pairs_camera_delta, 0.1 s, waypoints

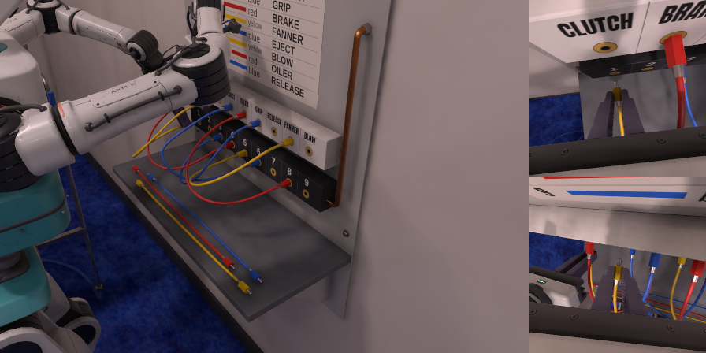R -161 -196 1153, -15 62 77, 56 69 -45, 14. L -235 -159 1296, 29 67 69, 62 42 -67, 14. Camera 687, 1 -85 -53

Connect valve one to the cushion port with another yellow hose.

R: position x=+9 y=-3 z=+8 rotation rx=+0.3 ry=+0.5 rz=-0.2 grip=-14 | L: position x=+4 y=-1 z=+1 rotation rx=+0.1 ry=+0.9 rz=+0.2 grip=-14
